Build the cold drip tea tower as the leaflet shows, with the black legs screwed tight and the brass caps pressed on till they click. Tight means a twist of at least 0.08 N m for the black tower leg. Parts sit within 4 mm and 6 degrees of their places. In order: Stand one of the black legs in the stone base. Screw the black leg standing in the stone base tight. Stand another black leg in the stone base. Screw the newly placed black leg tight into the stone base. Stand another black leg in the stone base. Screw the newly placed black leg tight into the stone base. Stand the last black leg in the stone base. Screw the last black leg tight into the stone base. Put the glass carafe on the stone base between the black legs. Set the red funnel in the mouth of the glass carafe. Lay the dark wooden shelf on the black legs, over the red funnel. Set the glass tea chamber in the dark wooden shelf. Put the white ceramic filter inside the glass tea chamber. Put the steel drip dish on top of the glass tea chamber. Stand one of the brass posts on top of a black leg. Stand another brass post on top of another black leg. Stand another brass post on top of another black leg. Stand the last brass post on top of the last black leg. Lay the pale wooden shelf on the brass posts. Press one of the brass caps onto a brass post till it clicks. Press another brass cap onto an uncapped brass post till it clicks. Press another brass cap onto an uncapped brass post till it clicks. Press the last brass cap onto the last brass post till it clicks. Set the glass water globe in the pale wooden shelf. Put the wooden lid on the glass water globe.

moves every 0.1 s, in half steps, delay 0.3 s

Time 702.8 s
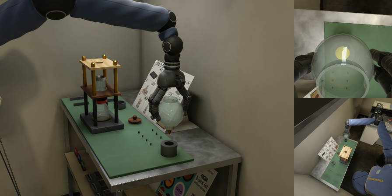C518 R524614553499600500409499460096t500439677i515558678m485558678e433505497

R482452509
R478448510
R473442513e487474504
R468438517e485468505
R464438520e479454512
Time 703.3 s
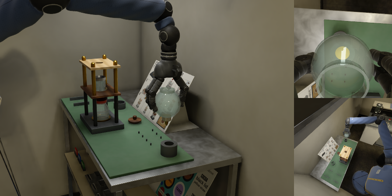C518 R520603554499600500409499460096t500439677i515558678m485558678e430500495

R462438519e475450512
R458436519e477460506
R456438518e477468502
R456440520e472454509
R458438521e471450515
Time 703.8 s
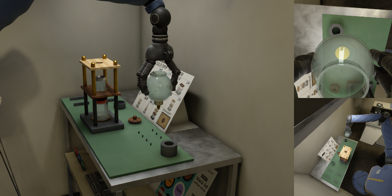C518 R511588559500600500409499460096t500439677i515558678m485558678e422487496

R455436522e474460509
R455438522e477468506
R458438521e469454515
R458438521e464450518
R455436524e471462515
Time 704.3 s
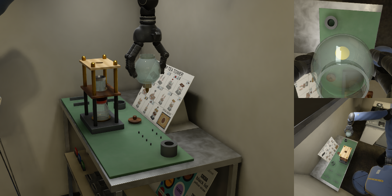C518 R500572564499600500409499460096t500439677i515558678m485558678e413475496

R454440526e478472510
R453448532e477470516
R454454540e469458527
R452462548e475462528
R452470552e486478520
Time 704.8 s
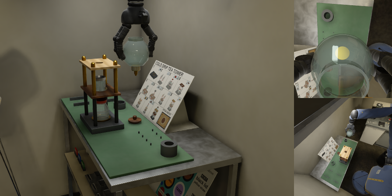C518 R488557570499600500408499460096t500439677i515558678m485558678e404464500

R453480554e495490515
R455486557
R455488559
R454490561
R454490563
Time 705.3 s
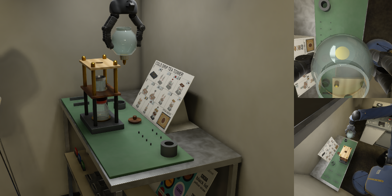C518 R476551584499600499409499460096t500439677i515558678m485558678e399457505

R454492563e504492523
R456494563
R456494561
R456494561
R458494561
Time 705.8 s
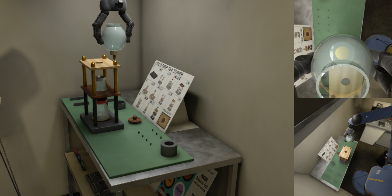C518 R465549601499600499408499460095t500440677i515557678m485557678e399454512

R458494563e506494532
R460496564
R460500560
R463508556
R467516549
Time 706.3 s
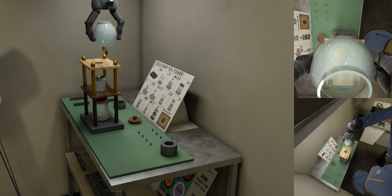C518 R454549617499600499408499460094t500440677i515556678m485557678e401452521

R472522542
R478528532e517512515
R483532523
R487532514
R493528507
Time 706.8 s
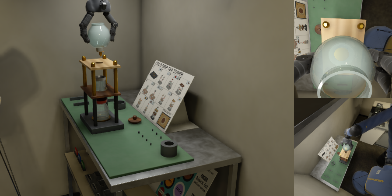C518 R446555629499600499408499460094t500440677i515556678m485557678e405453528

R495524505
R495518503
R495512503
R497506504
R498502502
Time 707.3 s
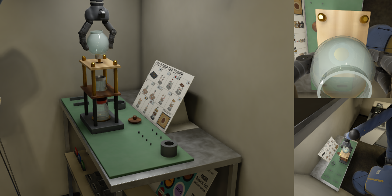C518 R445563631499600500409499460094t500440677i515556678m485557678e409457528

hold
hold
hold
hold
R498496500500500502500
